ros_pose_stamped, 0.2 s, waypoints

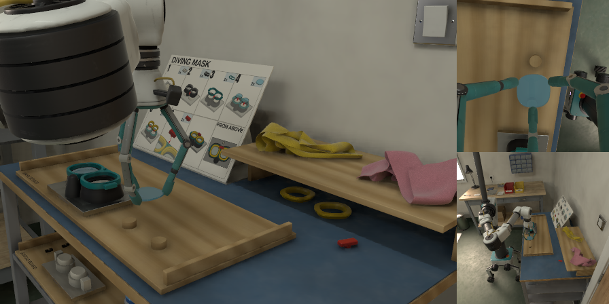R 442 -271 98, 0 -1 -100, -91 41 0, 51, tips 0 -31 199, 29 17 199, -28 16 199. Base. Camera 89 -921 380, 60 75 -28, 78 -63 1
pose: {position: {x: 0.4418, y: -0.2710, z: 0.0984}, orientation: {x: 0.543, y: -0.840, z: 0.002, w: 0.002}}
gripper: {position: 0.0514}
thumb: {thumb_x: 0.0000, thumb_y: -0.0313, thumb_z: 0.1987}
index: {index_x: 0.0286, index_y: 0.0166, index_z: 0.1991}
middle: {middle_x: -0.0276, middle_y: 0.0159, middle_z: 0.1993}
base: {forward: 0.0000, left: 0.0000, turn_left: 0.000}

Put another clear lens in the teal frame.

pose: {position: {x: 0.4435, y: -0.2341, z: 0.0991}, orientation: {x: 0.550, y: -0.835, z: -0.001, w: 0.000}}
gripper: {position: 0.0364}
thumb: {thumb_x: 0.0000, thumb_y: -0.0265, thumb_z: 0.1979}
index: {index_x: 0.0225, index_y: 0.0128, index_z: 0.1978}
middle: {middle_x: -0.0216, middle_y: 0.0123, middle_z: 0.1980}
base: {forward: 0.0000, left: 0.0004, turn_left: 0.000}
